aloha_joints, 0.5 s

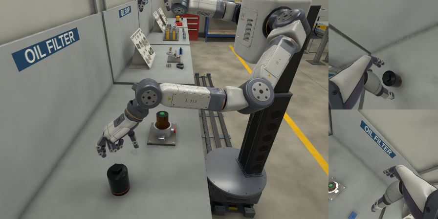R joints 97 9 -54 88 56 -115 62, 557 7 534, 0 0 -100, 100 0 0, 96, tips 15 -12 123, 21 106 124, 4 106 125, -13 107 122, -28 104 102. L joints 49 40 -28 60 40 -64 13, 705 462 167, -1 -1 -100, -98 -21 1, 90, tips 15 6 124, 24 -99 126, 6 -99 126, -10 -40 66, -21 -39 59. Torso joints 783. Base. Camera 599 944 618, -7 -84 -54, -100 9 -1
[0.863, 0.702, -0.488, 1.049, 0.702, -1.110, 0.219, 0.94, 0.015, 0.006, 0.124, 0.024, -0.099, 0.126, 0.006, -0.099, 0.126, -0.010, -0.040, 0.066, -0.021, -0.039, 0.059, 1.692, 0.151, -0.948, 1.534, 0.970, -2.010, 1.077, 1.00, 0.015, -0.012, 0.123, 0.021, 0.106, 0.124, 0.004, 0.106, 0.125, -0.013, 0.107, 0.122, -0.028, 0.104, 0.102, 0.783, 0.000, 0.000, 0.000]

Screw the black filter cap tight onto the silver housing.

[0.934, 0.646, -0.485, 0.785, 0.731, -0.976, 0.057, 0.94, 0.015, 0.006, 0.124, 0.024, -0.099, 0.126, 0.006, -0.099, 0.126, -0.010, -0.040, 0.066, -0.022, -0.039, 0.059, 1.692, 0.151, -0.948, 1.534, 0.970, -2.010, 1.077, 1.00, 0.015, -0.012, 0.123, 0.021, 0.106, 0.124, 0.004, 0.106, 0.125, -0.013, 0.107, 0.122, -0.028, 0.104, 0.102, 0.783, 0.000, 0.000, 0.000]
